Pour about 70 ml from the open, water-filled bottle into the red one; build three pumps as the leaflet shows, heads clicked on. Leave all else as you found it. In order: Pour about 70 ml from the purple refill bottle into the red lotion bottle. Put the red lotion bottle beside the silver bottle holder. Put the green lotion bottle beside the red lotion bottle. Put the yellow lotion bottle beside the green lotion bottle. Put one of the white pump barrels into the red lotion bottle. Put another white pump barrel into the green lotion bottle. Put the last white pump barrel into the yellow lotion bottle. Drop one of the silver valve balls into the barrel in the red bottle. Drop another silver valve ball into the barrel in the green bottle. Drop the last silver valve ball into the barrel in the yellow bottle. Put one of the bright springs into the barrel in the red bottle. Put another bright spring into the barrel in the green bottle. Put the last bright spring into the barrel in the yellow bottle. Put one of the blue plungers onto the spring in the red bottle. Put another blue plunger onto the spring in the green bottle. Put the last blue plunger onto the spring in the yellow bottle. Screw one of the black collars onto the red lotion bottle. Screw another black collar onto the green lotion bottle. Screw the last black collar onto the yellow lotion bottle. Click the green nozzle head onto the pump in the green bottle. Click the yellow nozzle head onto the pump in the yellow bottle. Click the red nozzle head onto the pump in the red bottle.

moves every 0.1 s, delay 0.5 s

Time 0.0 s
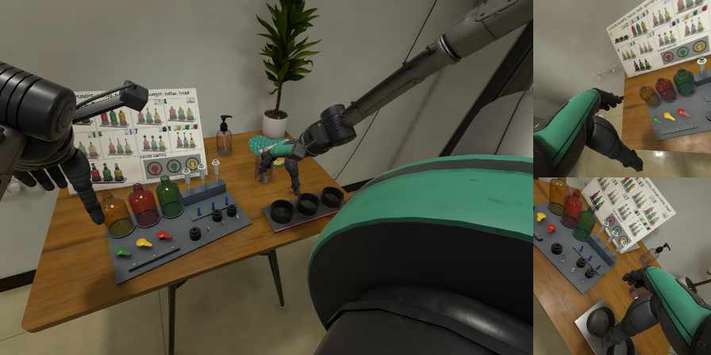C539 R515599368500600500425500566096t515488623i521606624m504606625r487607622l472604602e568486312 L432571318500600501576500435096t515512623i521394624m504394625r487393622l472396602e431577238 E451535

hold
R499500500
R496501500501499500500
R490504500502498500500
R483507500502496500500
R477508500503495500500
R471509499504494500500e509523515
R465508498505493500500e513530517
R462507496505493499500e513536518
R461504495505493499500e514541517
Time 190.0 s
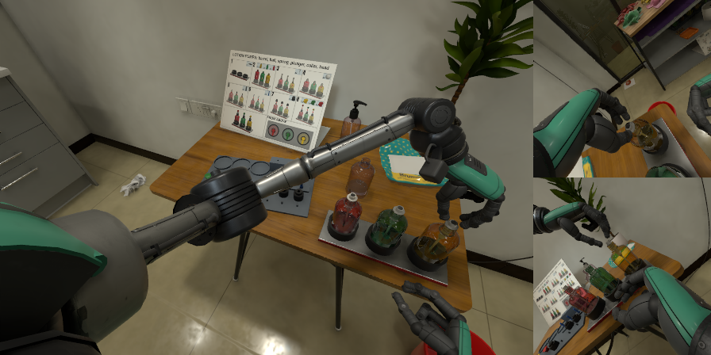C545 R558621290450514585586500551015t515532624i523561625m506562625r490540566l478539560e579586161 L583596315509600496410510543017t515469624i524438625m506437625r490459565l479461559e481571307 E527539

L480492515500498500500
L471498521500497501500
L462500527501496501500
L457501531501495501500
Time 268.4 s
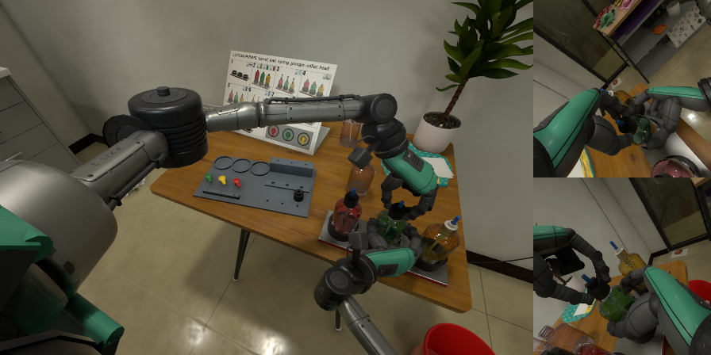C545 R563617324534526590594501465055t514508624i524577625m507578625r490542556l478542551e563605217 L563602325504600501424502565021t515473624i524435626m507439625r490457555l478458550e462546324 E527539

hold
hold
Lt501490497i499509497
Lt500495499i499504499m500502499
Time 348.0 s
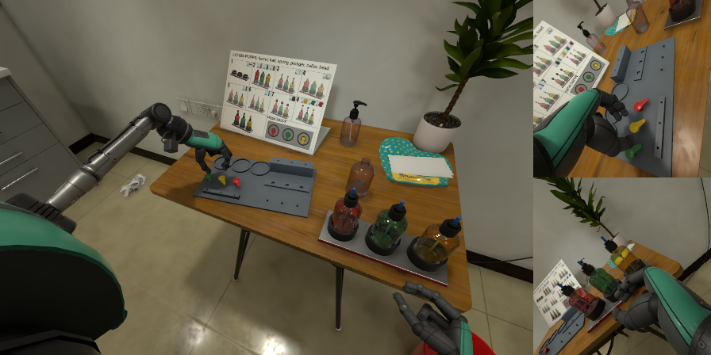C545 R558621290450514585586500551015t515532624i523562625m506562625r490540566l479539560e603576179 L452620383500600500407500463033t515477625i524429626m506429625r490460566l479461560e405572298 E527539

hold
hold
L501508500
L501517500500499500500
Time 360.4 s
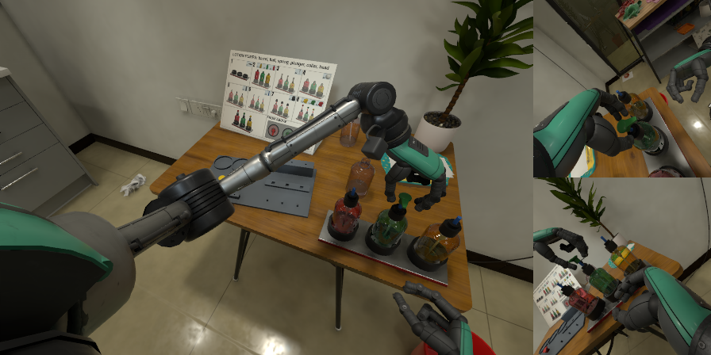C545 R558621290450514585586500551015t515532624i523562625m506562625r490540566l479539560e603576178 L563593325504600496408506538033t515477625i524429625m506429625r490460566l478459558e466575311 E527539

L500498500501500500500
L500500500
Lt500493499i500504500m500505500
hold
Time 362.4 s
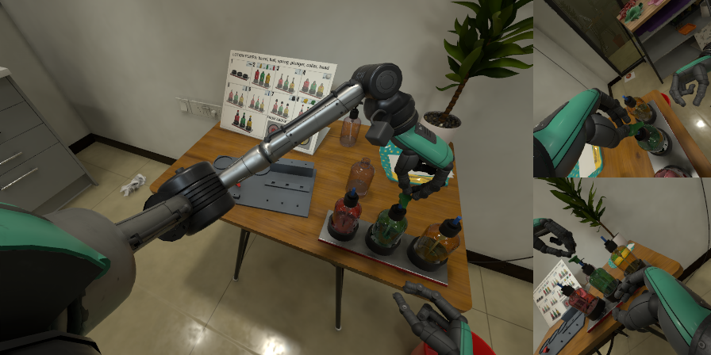C545 R558621290450514585586500551015t515532624i523562625m506562625r490540566l479539560e603576178 L563587324505600498408506538000t515459623i523444625m506446624r490460565l479461559e467572312 E527539

L500504500500501500500
L500506500
L500505500
L500504500
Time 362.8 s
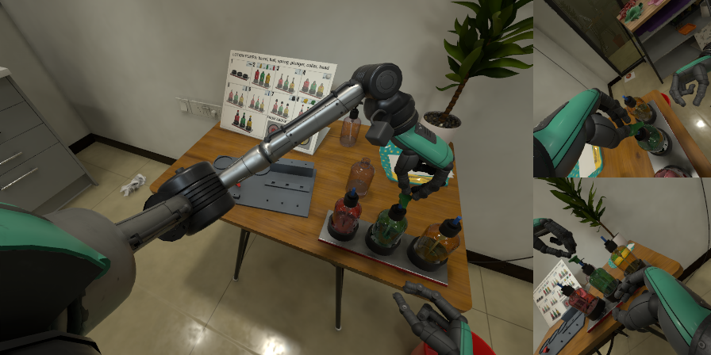C545 R558621290450514585586500551015t515532624i523562625m506562625r490540566l479539560e603576178 L563587324505600498408506538002t515461624i523444625m506445625r490460566l479461560e467572312 E527539

L500504500
Lt499501501
L500503500
hold
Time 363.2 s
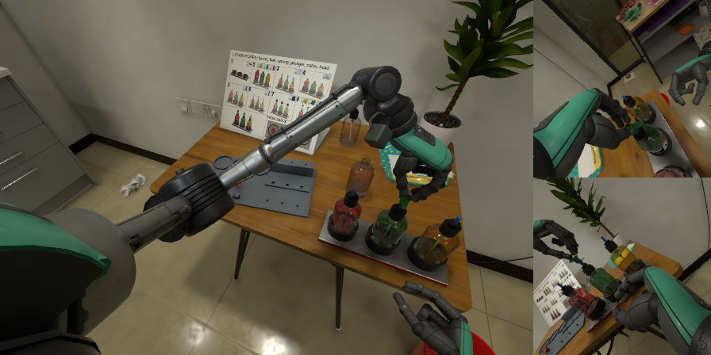C545 R558621290450514585586500551015t515532624i523562625m506562625r490540566l479539560e603576178 L563588325506600498408506539003t515462624i524444626m506444625r490460566l479461560e467573312 E527539

hold
L502503500500500505500
L504503500501500510500
L505503501501500512500
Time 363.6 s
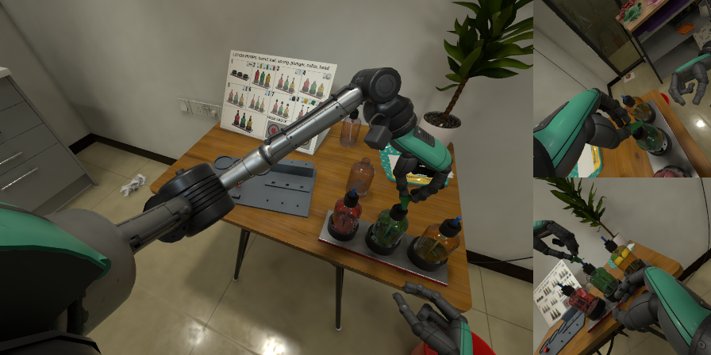C545 R558621290450514585586500551015t515532624i523562625m506562625r490540566l479539560e603576179 L563588325506600498408506539003t515462624i524444626m506444625r490460566l479461560e467573312 E527539

L505503501501500511500
L503502500500500507500
L501502500500500503500
Lt499499499
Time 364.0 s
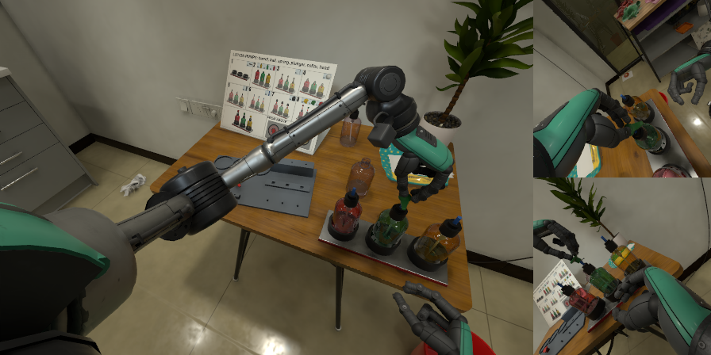C545 R558621290450514585586500551015t515532624i523562625m506562625r490540566l479539560e603576179 L564588324501600498408502539004t515463625i524444626m506444625r490460566l479461560e468572312 E527539

hold
Lt499498499
L502502500501500504500
L503502499502500508500
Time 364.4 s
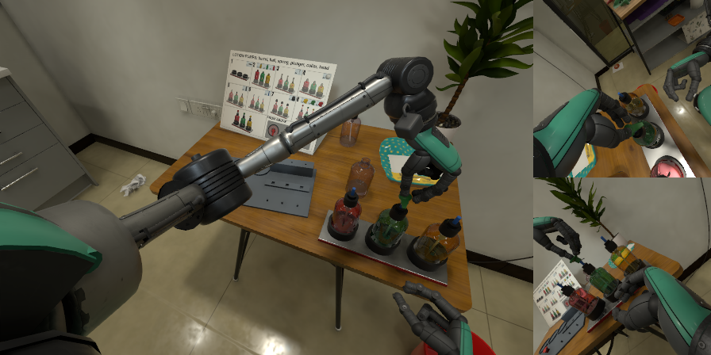C545 R558621290450514585586500551015t515532624i523562625m506562625r490540566l479539560e603576179 L564588324489599499409490539005t515464625i524444626m506444625r490460566l479461560e474567313 E527539

L503503499503500508500
L503504500502500506500
L501506500
L500508500t500497499
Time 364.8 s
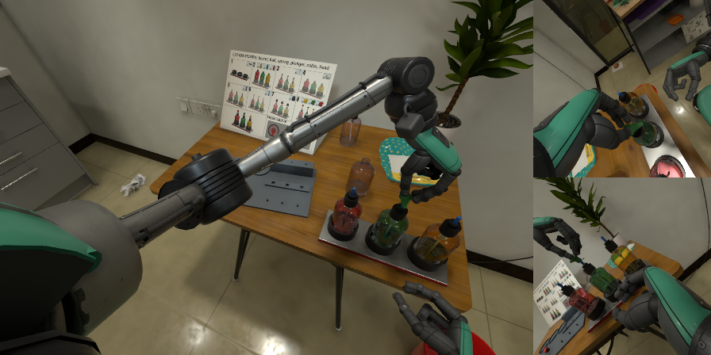C545 R558621290450514585586500551015t515532624i523562625m506562625r490540566l479539560e603576178 L564589324488599499409489539005t515464624i524444626m506444625r490460566l479461560e475566313 E527539

L500509500
L500510501t501495499
L500510501t501494499
Lt500492499
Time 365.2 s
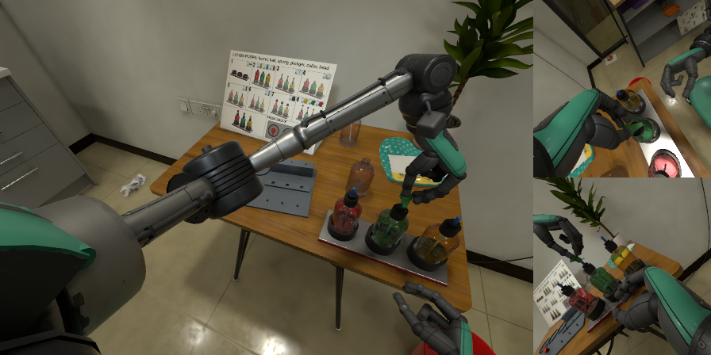C545 R558621290450514585586500551015t515532624i523562625m506562625r490540566l479539560e603576179 L565589324478597502410479539005t514464625i524444626m506444625r490460566l479461560e479563313 E527539

hold
Lt500490498
L501510500t500490498
Lt500489497
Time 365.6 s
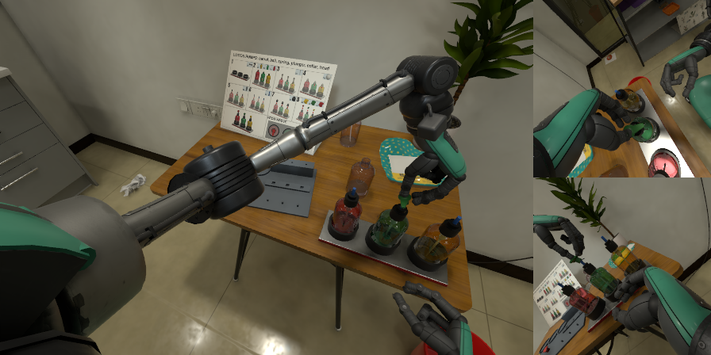C545 R558621290450514585586500551015t515532624i523562625m506562625r490540566l479539560e603576179 L565590324478597503410478539008t515467625i524444626m506444625r490460566l479461560e480563313 E527539

Lt500489497
Lt500488497
Lt500488497
Lt500488496
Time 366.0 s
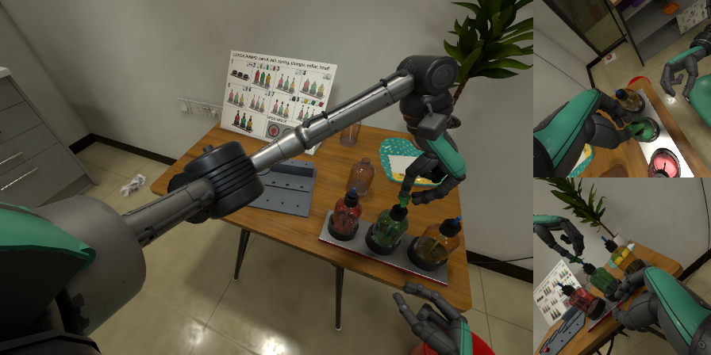C545 R558621290450514585586500551015t515532624i523562625m506562625r490540566l479539560e603576179 L565590325477597503410478539007t515466625i524444626m506444625r490460566l479461560e480563313 E527539

Lt500488496
Lt500488496
L501512500t499488496
L501513500t499488496
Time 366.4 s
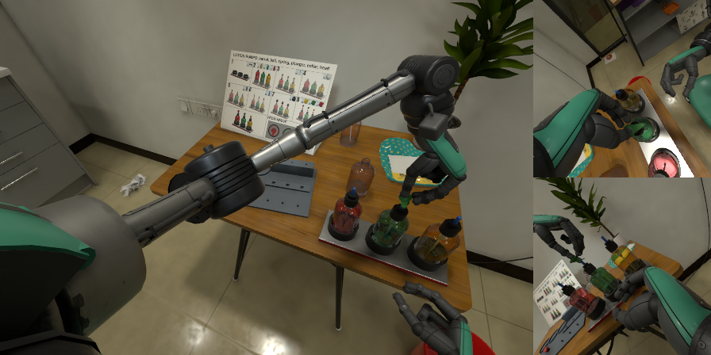C545 R558621290450514585586500551015t515532624i523562625m506562625r490540566l479539560e603576179 L565590324477597503410478539006t515465625i524444626m506444625r490460566l479461560e480563313 E527539

hold
hold
L501508501t499487496
L500504501
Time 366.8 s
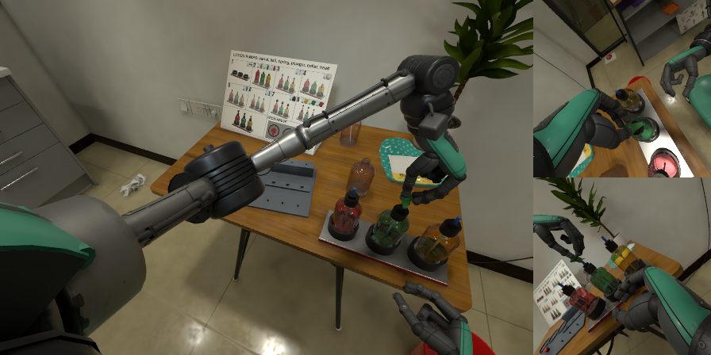C545 R558621290450514585586500551015t515532624i523562625m506562625r490540566l479539560e603576179 L565589324477597503410478539005t516464625i524444626m506444625r490460566l479461560e480563313 E527539

L500501501499500497500
L498499500499500493500
L496500500498500489500i500503499
L494501501497500485500t500492498
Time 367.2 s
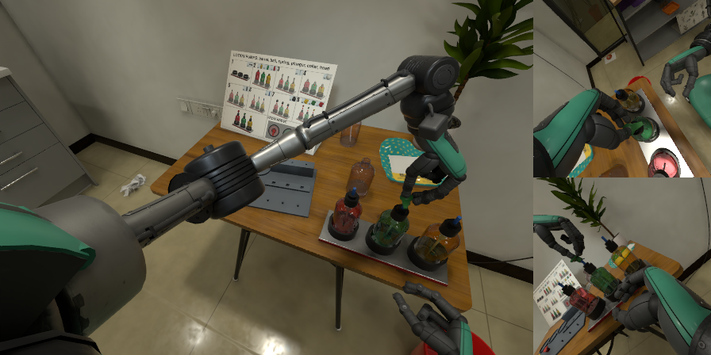C545 R558621290450514585586500551015t515532624i523562625m506562625r490540566l479539560e603576179 L565590324477597503410478539005t515463624i524443626m506444625r490460566l479461560e480563313 E527539

L494502501497500483500t500495499m500503499e472520499
L494503501497500484500t501498499i499503499m500503498e473520498
L496504501498500490500t501501500i499503499
Lt501502500
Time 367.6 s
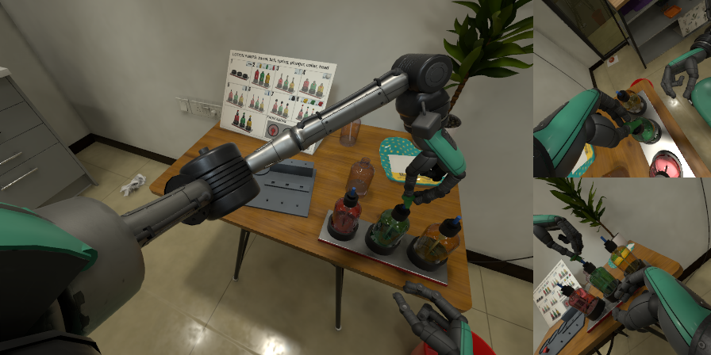C545 R558621290450514585586500551015t515532624i523562625m506562625r490540566l479539560e603576178 L564589324483598502409483539002t514458623i524441626m506442626r490460566l479461560e478564313 E527539

Lt500504501m500504498
Lt500504502
Lt500505502
Lt500505502i500499500
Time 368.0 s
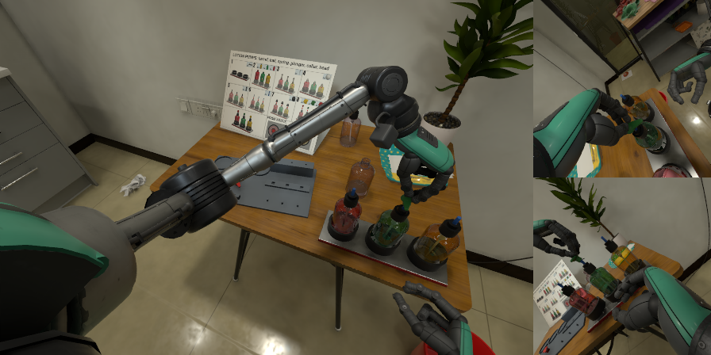C545 R558621290450514585586500551015t515532624i523562625m506562625r490540566l479539560e603575179 L563588324504600498408505539000t515454622i524443625m507442626r490460566l479461560e468571313 E527539

Lt501506502m500499501
Li500498501
Lt501505501m500498501
Lt500505501
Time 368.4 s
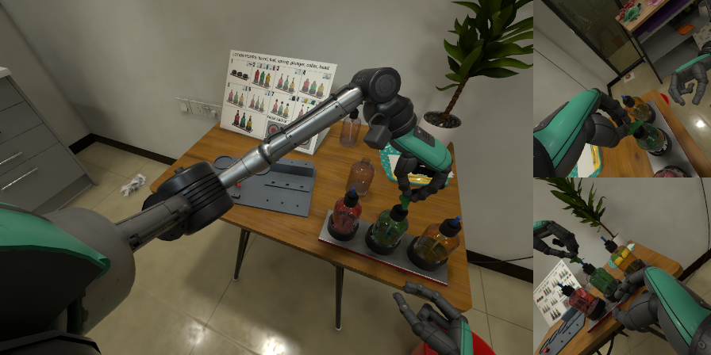C545 R558621290450514585586500551015t515532624i523562625m506562625r490540566l479539560e603576179 L563588324506600498408506539000t515457623i523446625m507445624r490460566l479461560e466572313 E527539

L500504500t500505501
L500500500
L500496501
L499493501
